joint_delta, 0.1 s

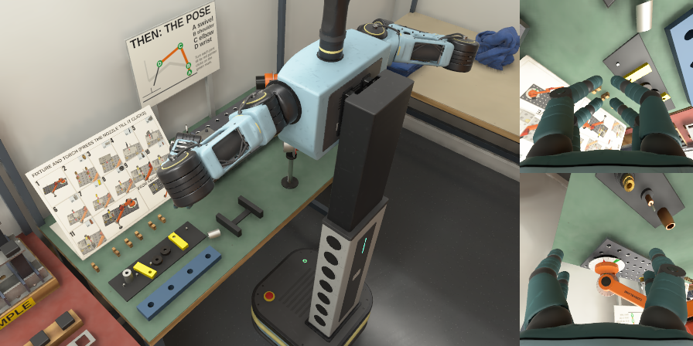R joints 97 144 -110 135 97 -62 -140, 250 -418 1042, 41 29 -87, -58 81 0, 112, tips 19 -66 131, 19 66 131, -19 66 131, -19 -66 131. L joints 61 105 -97 143 53 -66 10, 269 375 968, 11 15 -98, -78 63 1, 10, tips 19 13 131, 19 -13 131, -19 -13 131, -19 13 131. Torso joints 823. Base. Camera -520 880 1987, 48 -52 -70, -74 -68 -1

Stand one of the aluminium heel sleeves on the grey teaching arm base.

R500501500500500500500500t500500500i500500500m500500500r500500500 L505523502487586529472510t500508500i500492500m500492500r500508500 B500500500
